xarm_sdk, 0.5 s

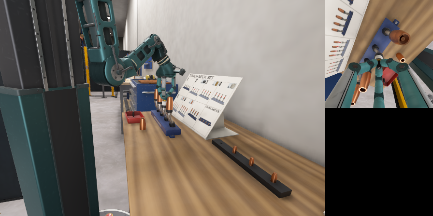R 192 325 157, 0 0 -100, -78 -63 0, 8, tips 0 -12 153, 11 6 153, -11 6 153. Base. Camera 415 -341 283, -32 91 -26, 94 34 4
arm.set_servo_cartesian([191.9, 324.8, 156.8, 179.9, 0.1, -50.8])
arm.set_gripper_position(47)
arm.move_thumb(0.0, -12.1, 153.0)
arm.move_index(11.0, 6.4, 153.3)
arm.move_middle(-10.8, 6.2, 152.9)
base.move(0.0, 0.0, 0.0)

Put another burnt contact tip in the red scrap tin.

arm.set_servo_cartesian([188.1, 325.2, 188.5, 179.9, 0.1, -50.8])
arm.set_gripper_position(0)
arm.move_thumb(0.0, -0.7, 147.1)
arm.move_index(0.0, 0.4, 145.7)
arm.move_middle(2.6, -1.9, 145.9)
